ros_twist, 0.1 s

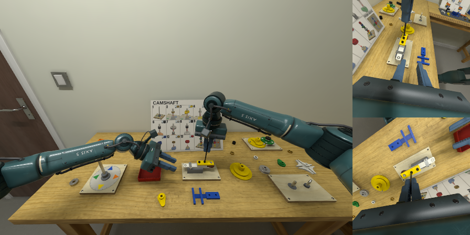R 500 -136 968, 1 0 -100, 25 97 0, 4. L 457 8 925, 0 -85 -53, -100 0 0, 30. Base. Camera 121 -1 1313, 89 -1 -46, -1 -100 0

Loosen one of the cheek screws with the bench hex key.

right_twist: {linear: {x: 0.000, y: 0.000, z: 0.000}, angular: {x: 0.00, y: 0.00, z: -1.57}}
right_gripper: {position: 0.000}
left_twist: {linear: {x: 0.000, y: 0.000, z: 0.000}, angular: {x: 0.00, y: 0.00, z: 0.00}}
left_gripper: {position: 0.030}
cmd_vel: {linear: {x: 0.000, y: 0.000}, angular: {z: 0.00}}
